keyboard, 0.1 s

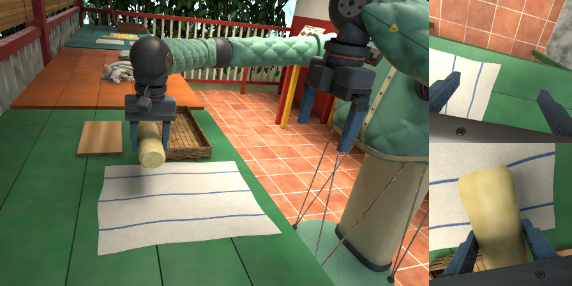R -121 332 632, 0 100 0, -96 0 -27, 59. L 220 191 490, 0 100 0, 31 0 -95, 110. Camera 1226, 5 44 90, 99 -11 0

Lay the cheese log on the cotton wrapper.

R> d10 f1 s10 x3
